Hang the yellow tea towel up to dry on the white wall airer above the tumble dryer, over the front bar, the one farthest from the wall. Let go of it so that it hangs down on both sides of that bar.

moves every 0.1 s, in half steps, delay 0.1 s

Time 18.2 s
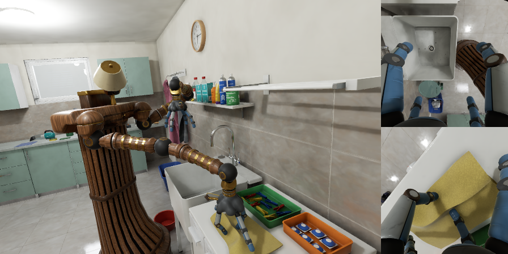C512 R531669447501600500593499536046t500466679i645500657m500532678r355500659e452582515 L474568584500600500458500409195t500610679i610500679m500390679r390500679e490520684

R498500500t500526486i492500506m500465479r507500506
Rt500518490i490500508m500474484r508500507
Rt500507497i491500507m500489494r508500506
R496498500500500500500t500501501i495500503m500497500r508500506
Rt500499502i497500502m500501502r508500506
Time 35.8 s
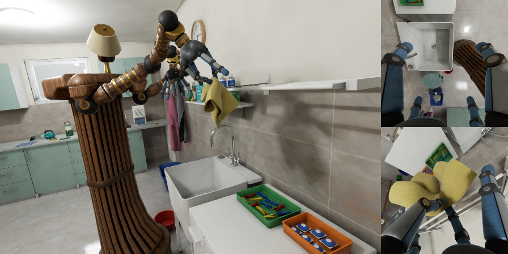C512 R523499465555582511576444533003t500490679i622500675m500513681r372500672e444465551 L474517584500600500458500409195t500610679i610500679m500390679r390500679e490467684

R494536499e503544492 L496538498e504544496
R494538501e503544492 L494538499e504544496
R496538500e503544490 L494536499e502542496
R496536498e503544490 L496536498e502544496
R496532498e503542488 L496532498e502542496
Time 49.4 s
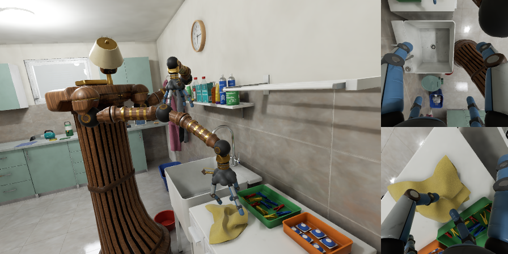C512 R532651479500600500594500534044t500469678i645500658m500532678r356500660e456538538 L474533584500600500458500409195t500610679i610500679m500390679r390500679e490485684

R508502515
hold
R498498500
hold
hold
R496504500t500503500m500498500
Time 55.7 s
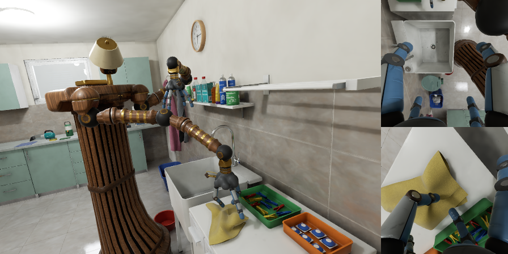C512 R534658482500600500597499526039t500470678i644500659m500529678r355500658e455544537 L474533584500600500458500409195t500610679i610500679m500390679r390500679e490485684

R490482481500534500500
R490484481500534500500
R490482483500534500500
R488482483500532500500
R491486487500524500500
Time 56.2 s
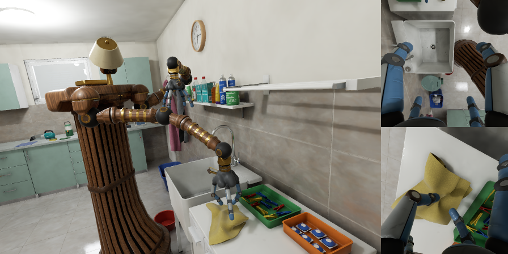C512 R532653477501600500600499493040t500470679i646500657m500530679r355500658e455541536 L474533584500600500458500409195t500610679i610500679m500390679r390500679e490485684

R493490491500516500500
R495494494500508500500
hold
hold
R496502504500496502500
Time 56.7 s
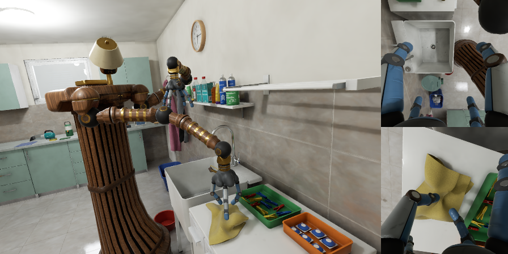C512 R532652476500600500598500483040t500470679i646500657m500530679r355500658e455540536 L474533584500600500458500409195t500610679i610500679m500390679r390500679e490485684

R499508510500494502500
R500516516500490504500
R500520520501486506500
R500522522501484506500
R500520520501484506500
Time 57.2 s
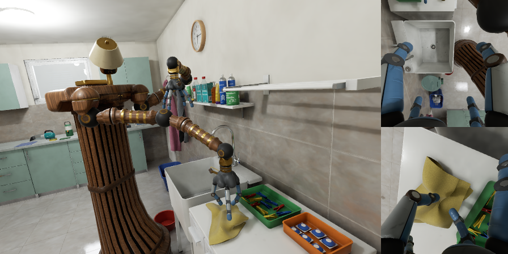C512 R533656480496600500600504492040t500470679i646500657m500530679r355500658e455544535 L474533584500600500458500409195t500610679i610500679m500390679r390500679e490485684

R498518516500488504500
R497510512502492502500
hold
R496500500
hold
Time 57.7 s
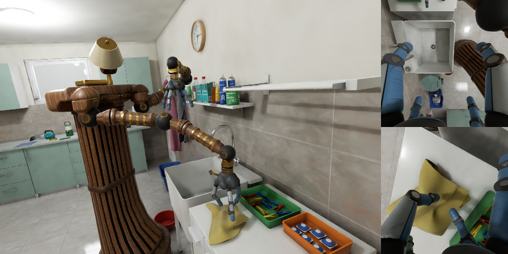C512 R533660483493600500600507500040t500470679i646500657m500530679r355500658e454549534 L474533584500600500458500409195t500610679i610500679m500390679r390500679e490485684

hold
R496500500
R496506500
R496512498
R496516498
R496518498
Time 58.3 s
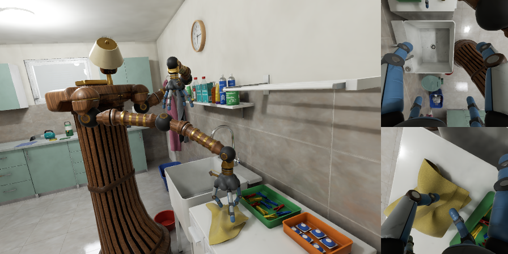C512 R533662483493600501600507500040t500470679i646500657m500530679r355500658e454551532 L474533584500600500458500409195t500610679i610500679m500390679r390500679e490485684

R494520499
R494520499
R496518500
R496512500
R494508501
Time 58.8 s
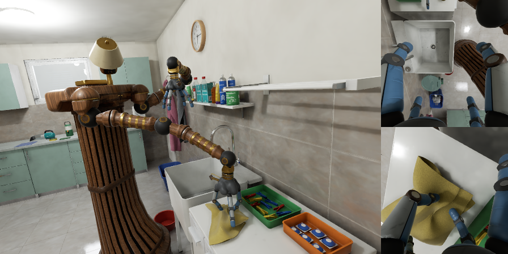C512 R533668483493600501600507500040t500470679i646500657m500530678r355500658e453556529 L474533584500600500458500409195t500610679i610500679m500390679r390500679e490485684

R494506499m500500501
hold
Rt500504498i497500502m500495498r502500502
Rt500508497i493500506m500490496r507500506
Ri492500506
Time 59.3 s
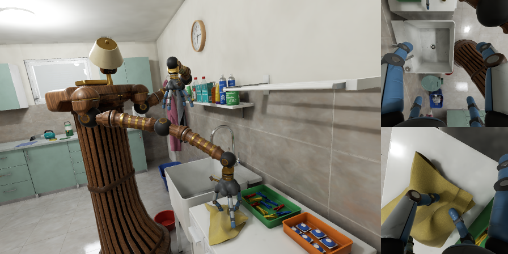C512 R533668483493600500600507500038t500471678i645500658m500528678r354500658e453556529 L474533584500600500458500409195t500610679i610500679m500390679r390500679e490485684

R494500501i492500506r508500506
Rt500502500i492500506m500498500r508500506
Rt500500501i492500505m500501501r508500506
Rt500499501i492500505m500502501r508500505
Ri494500504m500502502r507500504
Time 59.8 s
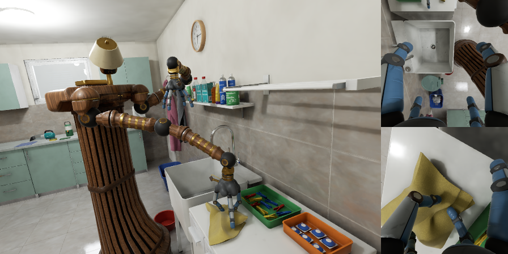C512 R533669483493600501600507500026t500476677i633500667m500522676r366500667e453557529 L474533584500600500458500409195t500610679i610500679m500390679r390500679e490485684

Rt500499501i501500500m500503502r501500501
R494500499t500498501i505500497r496500498
Ri507500495r493500496
Ri507500495r494500495
Rt500499501i506500496m499503502r494500496
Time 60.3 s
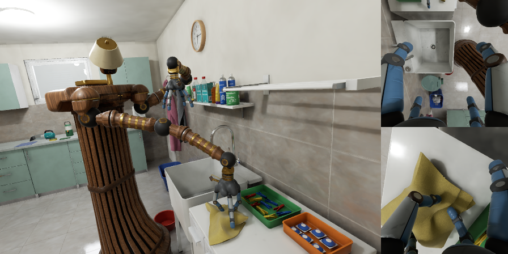C512 R533669483493600501600507500028t500475678i634500667m501523677r365500667e453557529 L474533584500600500458500409195t500610679i610500679m500390679r390500679e490485684

Ri505500496r495500496
Ri504500497m500504502r496500497
Rm500503502r497500497
Ri503500498
Rr494500495
Rt500503499m500498499
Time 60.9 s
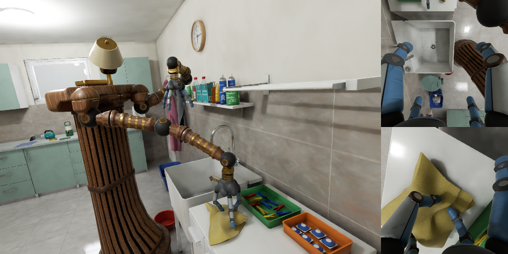C512 R533669483493600501600507500028t500476678i641500661m500523677r362500664e453557529 L474533584500600500458500409195t500610679i610500679m500390679r390500679e490485684

Rt500511494i496500503m500485492r497500498
Rt500520489i493500505m500473483r503500502
Rt500523486i492500506m499468478r507500506
Ri492500506m499476483r508500506
Ri492500505m499481487r508500506
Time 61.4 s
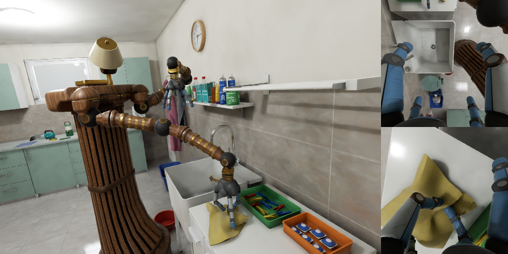C512 R533669483493600501600507500005t500484674i637500665m501509669r361500664e453557529 L474533584500600500458500409195t500610679i610500679m500390679r390500679e490485684

Ri492500505m498483489r508500506
Ri492500505r508500505
Rt500518489i492500505r505500503
R496502500t500520489i491500505m498482489r502500501
Rm498481488r503500502
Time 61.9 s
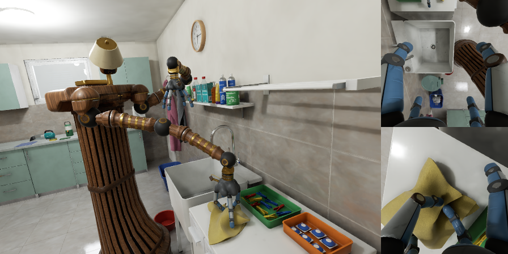C512 R533668483493600501600507500002t500484674i625500673m502506668r373500672e453557529 L474533584500600500458500409195t500610679i610500679m500390679r390500679e490485684

Rt500521487i495500502m498480487r504500502
Rt500522487i496500501m498479486
Rt500522486i497500501m498478485
Rr504500502
Rr504500502
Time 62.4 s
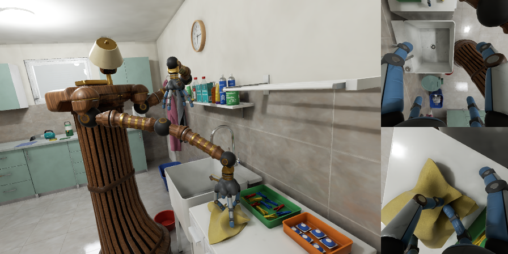C512 R533668483493600500600507500002t500486676i616500677m502507671r376500674e453556529 L474533584500600500458500409195t500610679i610500679m500390679r390500679e490485684

R496506498m498477483r504500502
Rr504500502
hold
Rr503500501
hold
Rr503500501
Rr503500501
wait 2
Re493526491
hold
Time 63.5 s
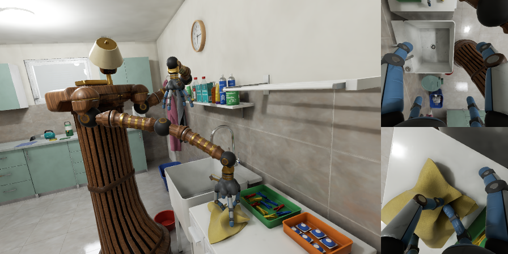C512 R533668483493600501600507500002t500486676i616500677m502507671r384500677e453556529 L474533584500600500458500409195t500610679i610500679m500390679r390500679e490485684

Re491530495
Re490534497
hold
Re491528489
R496504498
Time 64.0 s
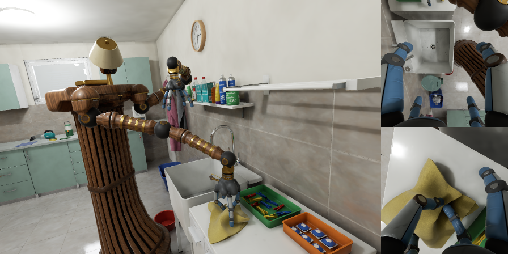C512 R533668483493600500600507500002t500486676i616500677m502507671r384500677e452561531 L474533584500600500458500409195t500610679i610500679m500390679r390500679e490485684

R494502501
R496496498
R496488500
R494480501
R494470499500498498500
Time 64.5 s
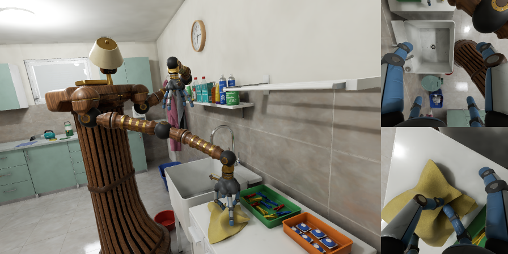C512 R533666483493600501600507500002t500486676i616500677m502507671r384500677e452562533 L474533584500600500458500409195t500610679i610500679m500390679r390500679e490485684

R493460495500494496500
R491452493499490494500e503482528
R487448493499490494500
R487446491501490494500
R487448491501488494500
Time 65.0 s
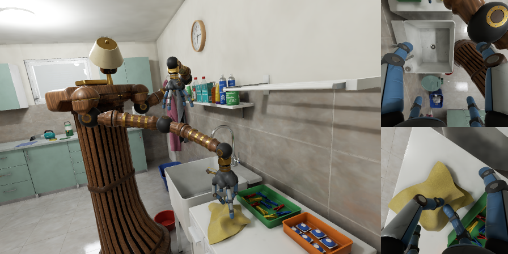C512 R531654482498600500600502507002t500486676i616500677m501507671r384500677e453556543 L474533584500600500458500409195t500610679i610500679m500390679r390500679e490485684

R487448489499488494500e502490518
R489452491499490494500e498498518
R491464495500492496500e499506506
R494478497500494498500e500508496
R496492496
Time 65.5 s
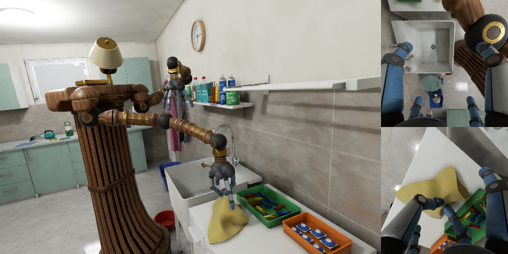C512 R530642480503600501598497517002t500486676i616500677m501507671r384500677e454551551 L474533584500600500458500409195t500610679i610500679m500390679r390500679e490485684

hold
hold
hold
hold
hold
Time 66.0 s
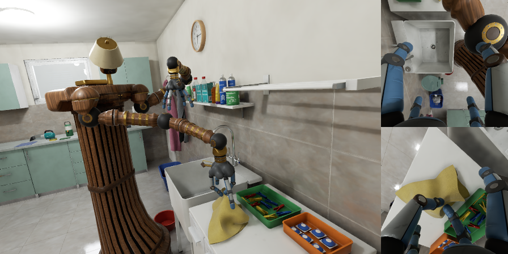C512 R530642479503600501598497518002t500486676i616500677m501507671r384500677e453552551 L474533584500600500458500409195t500610679i610500679m500390679r390500679e490485684

hold
R496490496
R497480494
R497464488500496498500e503496488
R496450484e502506484
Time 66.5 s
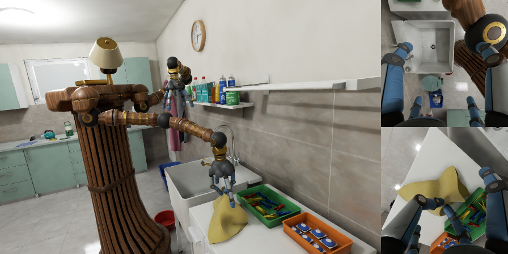C512 R530639479503600501598497518002t500486676i616500677m501507671r384500677e454551551 L474533584500600500458500409195t500610679i610500679m500390679r390500679e490485684

R496434480502494500500e500498480
R496424476502494500500e503494472
R495418474500494500500e503494472
R496420476500492500500e503498468
R498418476502492498500e504494461
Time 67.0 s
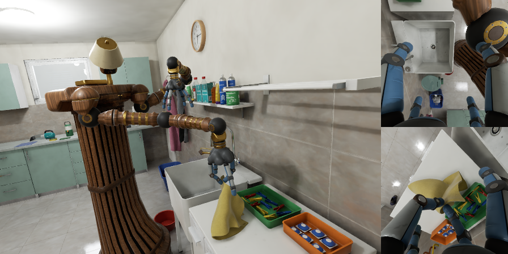C512 R529619473504600501597496524002t500486676i616500677m501507671r384500677e454549549 L474533584500600500458500409195t500610679i610500679m500390679r390500679e490485684

R495418474502494498500e506488457
R495418472500494500500e503484455
R495418474500492500500e503480453
R496418476502492498500e503472455
R496416476502494498500
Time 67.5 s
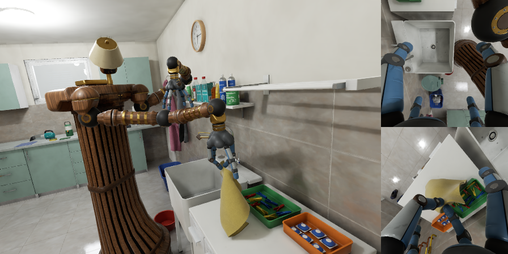C512 R529597466504600501595495531002t500486676i616500677m501507671r384500677e455546541 L474533584500600500458500409195t500610679i610500679m500390679r390500679e490485684

R494412481502496496500
R494408484501496494500e504434476
R493404491503496494500e500422480
R494400497503498492500e499410486
R492398499503500490500e495414490
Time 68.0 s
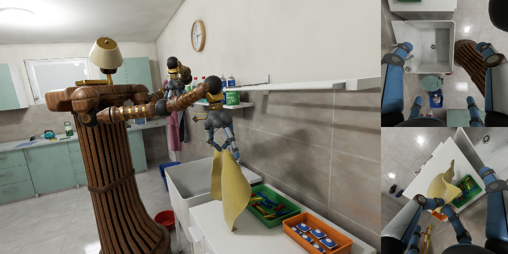C512 R529572462509600504593490534002t500486676i616500677m501507671r384500677e456530536 L474533584500600500458500409195t500610679i610500679m500390679r390500679e490485684

R492398499505500489500e487414491
R492398499505500489500e488422481
R492396499503500490500
R492398499503500490500
R492398499505500489500
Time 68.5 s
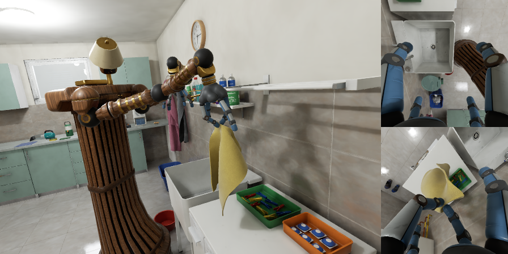C512 R528543462519598507592479534002t500486676i616500677m501507672r384500677e453508536 L474533584500600500458500409195t500610679i610500679m500390679r390500679e490485684

R492400499505500489500
R492402499503500490500
R492414499503500490500
R492430501503500492500
R494452499503500494500
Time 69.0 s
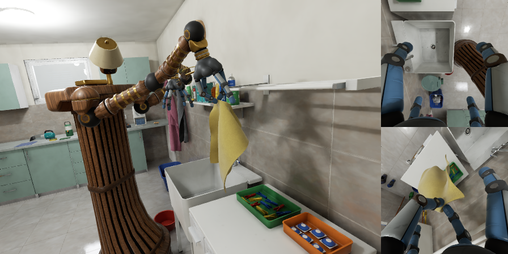C512 R528517462528595510590470533002t500486676i616500677m501508672r384500677e448492531 L474533584500600500458500409195t500610679i610500679m500390679r390500679e490485684

R496472498
R496488498
hold
R496498498500500498500
hold
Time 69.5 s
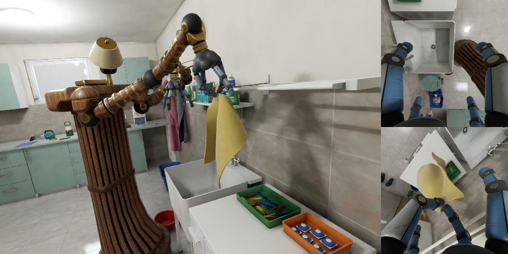C512 R528512462530595511589468532002t500486676i616500677m501508672r384500677e446488529 L474533584500600500458500409195t500610679i610500679m500390679r390500679e490485684

hold
hold
hold
hold
hold
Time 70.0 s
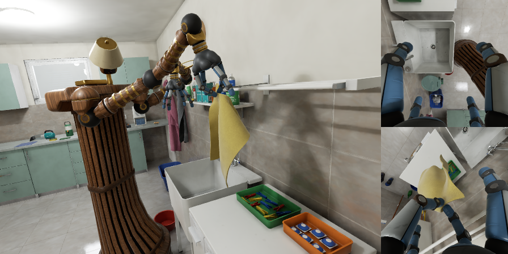C512 R528512462531595511589467532002t500486676i616500677m501508672r384500677e446488529 L474533584500600500458500409195t500610679i610500679m500390679r390500679e490485684

hold
hold
hold
hold
hold
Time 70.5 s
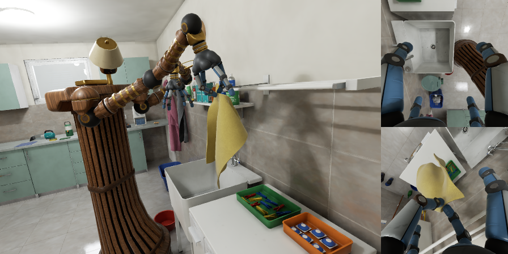C512 R528512462531595511589467532002t500486676i616500677m501508672r384500677e446488529 L474533584500600500458500409195t500610679i610500679m500390679r390500679e490485684

hold
hold
hold
hold
hold
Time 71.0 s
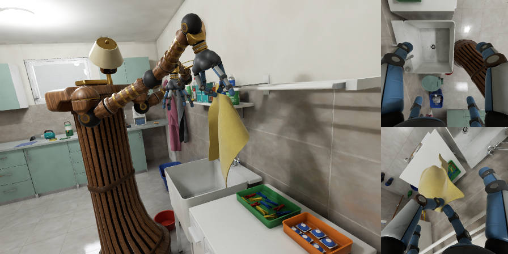C512 R528512462531595511589467532002t500486676i616500677m501508672r384500677e446488529 L474533584500600500458500409195t500610679i610500679m500390679r390500679e490485684

hold
hold
hold
hold
hold
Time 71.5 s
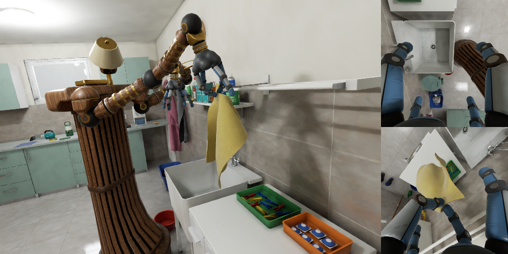C512 R528512462531595511589467532002t500486676i616500677m501508672r384500677e446488529 L474533584500600500458500409195t500610679i610500679m500390679r390500679e490485684

hold
hold
hold
hold
hold
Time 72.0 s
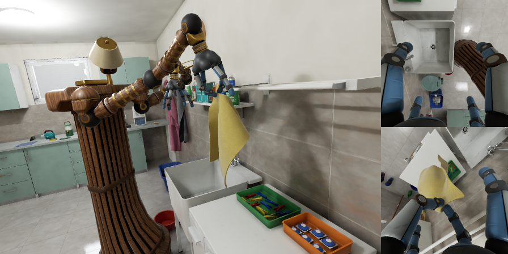C512 R528512462531595511589467532002t500486676i616500677m501508672r384500677e446488529 L474533584500600500458500409195t500610679i610500679m500390679r390500679e490485684

hold
hold
hold
hold
hold
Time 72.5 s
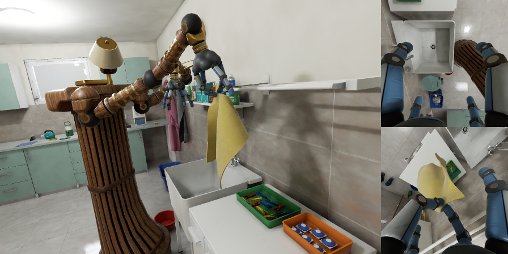C512 R528512462531595511589467532002t500486676i616500677m501508672r384500677e446488529 L474533584500600500458500409195t500610679i610500679m500390679r390500679e490485684

hold
hold
hold
hold
hold
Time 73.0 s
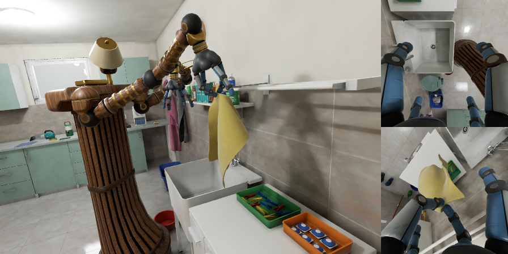C512 R528512462531595511589467532002t500486676i616500677m501508672r384500677e446488529 L474533584500600500458500409195t500610679i610500679m500390679r390500679e490485684

hold
hold
hold
hold
hold
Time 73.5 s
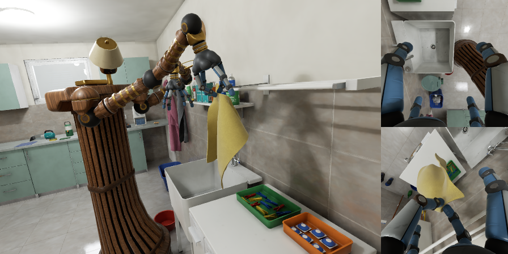C512 R528512462531595511589467532002t500486676i616500677m501508672r384500677e446488529 L474533584500600500458500409195t500610679i610500679m500390679r390500679e490485684

hold
hold
hold
hold
hold
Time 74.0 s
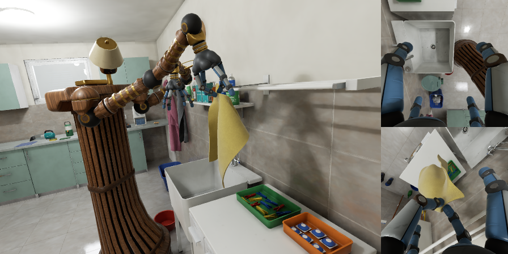C512 R528512462531595511589467532002t500486676i616500677m501508672r384500677e446488529 L474533584500600500458500409195t500610679i610500679m500390679r390500679e490485684

hold
hold
hold
hold
hold
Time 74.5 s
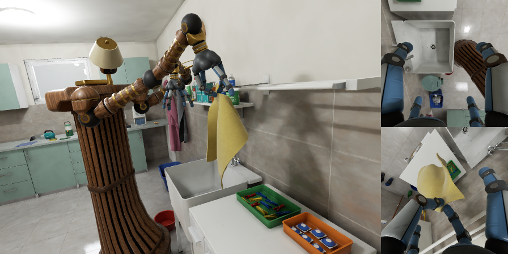C512 R528512462531595511589467532002t500486676i616500677m501508672r384500677e446488529 L474533584500600500458500409195t500610679i610500679m500390679r390500679e490485684

hold
hold
hold
hold
hold
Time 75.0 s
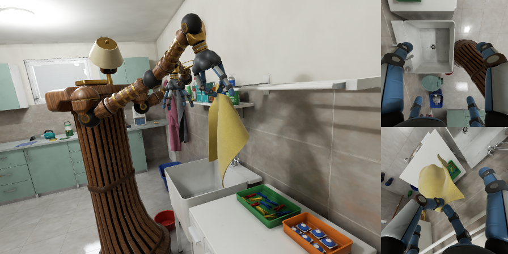C512 R528512462531595511589467532002t500486676i616500677m501508672r384500677e446488529 L474533584500600500458500409195t500610679i610500679m500390679r390500679e490485684

hold
hold
hold
hold
hold
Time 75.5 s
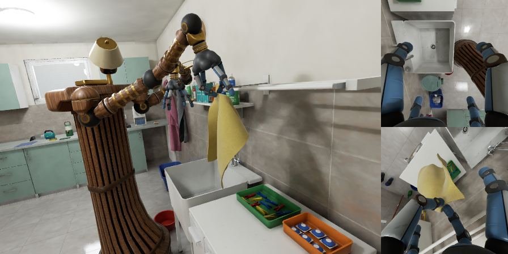C512 R528512462531595511589467532002t500486676i616500677m501508672r384500677e446488529 L474533584500600500458500409195t500610679i610500679m500390679r390500679e490485684

hold
hold
hold
hold
hold
